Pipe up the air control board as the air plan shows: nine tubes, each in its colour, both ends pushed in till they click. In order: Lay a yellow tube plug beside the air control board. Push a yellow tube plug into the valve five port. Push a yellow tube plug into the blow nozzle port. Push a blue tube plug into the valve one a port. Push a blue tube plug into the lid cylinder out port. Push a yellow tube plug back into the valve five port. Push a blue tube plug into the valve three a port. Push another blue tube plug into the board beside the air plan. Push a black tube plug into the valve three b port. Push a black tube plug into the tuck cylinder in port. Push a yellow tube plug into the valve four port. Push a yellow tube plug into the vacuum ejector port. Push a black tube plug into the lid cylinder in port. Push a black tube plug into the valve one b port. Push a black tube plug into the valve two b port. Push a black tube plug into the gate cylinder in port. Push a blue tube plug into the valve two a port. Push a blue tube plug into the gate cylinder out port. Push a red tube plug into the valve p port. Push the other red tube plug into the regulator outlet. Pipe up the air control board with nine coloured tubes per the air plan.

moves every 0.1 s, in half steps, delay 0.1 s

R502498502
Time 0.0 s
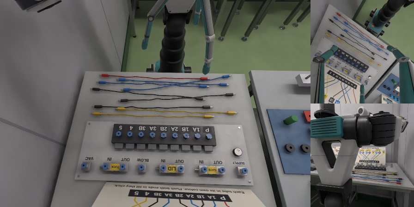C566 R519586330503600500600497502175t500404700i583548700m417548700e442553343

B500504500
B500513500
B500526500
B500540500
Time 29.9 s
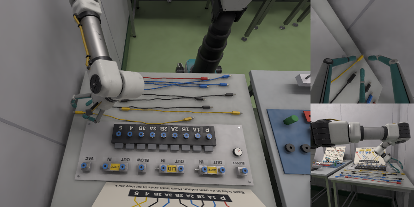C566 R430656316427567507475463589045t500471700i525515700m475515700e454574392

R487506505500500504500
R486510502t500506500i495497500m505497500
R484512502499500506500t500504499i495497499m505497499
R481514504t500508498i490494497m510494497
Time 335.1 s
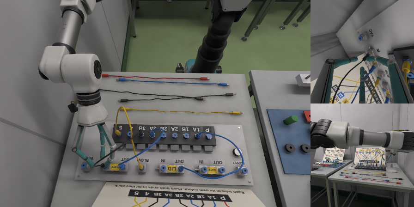C566 R458644266504575433584534543032t500477699i519511699m480512699e450586404

R504488515
R502490514
R502490514
R500488514
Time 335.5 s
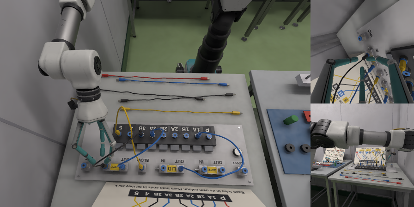C566 R458643268504575433584534543031t500478699i519511699m481511699e450585406

R500488514
R502488514
R502488514
R500488514
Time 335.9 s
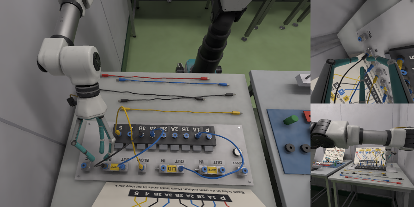C566 R458641270504575433584534543031t500478699i519511699m481511699e449584408

R500488514
R500490516
R502490516
R502488516
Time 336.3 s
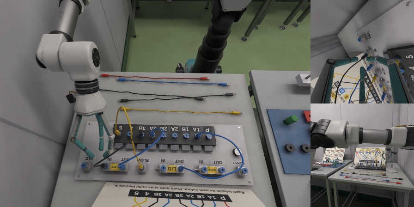C566 R457640272504575433584534543031t500478699i519511699m481511699e448582411

R502488514
R500488514
R502490514
hold
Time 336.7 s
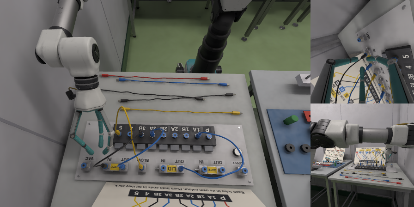C566 R457639274503575433584534543031t500478699i519511699m481511699e448581412

hold
hold
R500494504
R490492515502500502500t500503499i496498499m504498499
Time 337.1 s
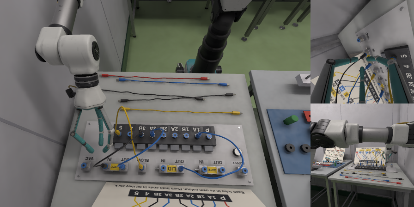C566 R457638275504575433584534543031t500478699i519511699m481511699e448580413

R478486532504498504500t500508498i490495497m510494497
R466482552507494507500t500501500i499499500m501499500
R458478570509492509500t500507498i491495497m509495497
R465482580513488512500t500498502i503502502m497502502
